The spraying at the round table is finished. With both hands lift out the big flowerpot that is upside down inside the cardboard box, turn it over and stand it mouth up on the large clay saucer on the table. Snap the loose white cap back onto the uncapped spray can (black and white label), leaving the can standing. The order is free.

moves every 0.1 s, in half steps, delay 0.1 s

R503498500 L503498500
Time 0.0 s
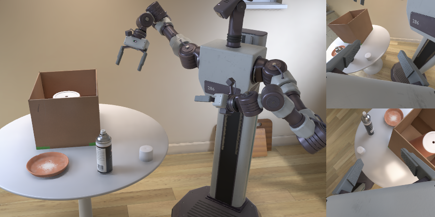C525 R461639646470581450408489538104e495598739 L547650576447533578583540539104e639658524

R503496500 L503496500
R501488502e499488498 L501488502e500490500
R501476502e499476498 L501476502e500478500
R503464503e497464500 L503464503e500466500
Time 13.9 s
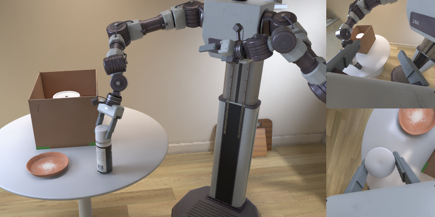C525 R440690569470590468426500568063e451601647 L548600577447533578583540539104e639608524

R501504504
R501492504
R503486503
R501482502
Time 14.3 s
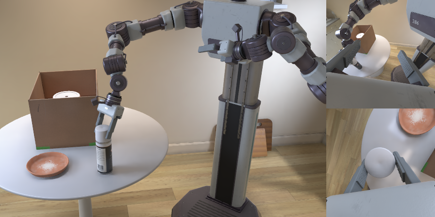C525 R440690569471590468426500567063e451600648 L547600576447533578583540540104e639608524

R503482500
hold
hold
hold
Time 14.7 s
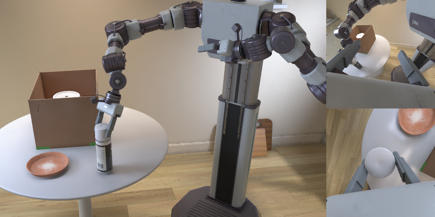C525 R440688569471591469426500567063e451599648 L547600576447533578583540539104e639608524

hold
R500492497
R499486493
R492478478
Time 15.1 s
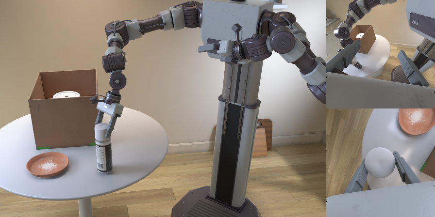C525 R440688569472591469426500567063e451599648 L547600576447533578583540539104e639608524

R486476465
R477476446
R471482435
R466488426498498501500
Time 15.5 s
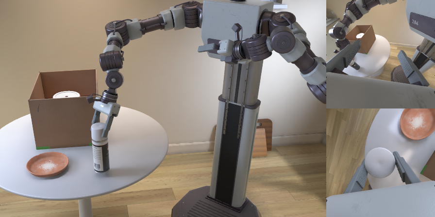C525 R437684562472591469426500567063e452598642 L547600576447533578583540539104e639608524

R465492425
R469496429
R472502437
R480510454500498503500
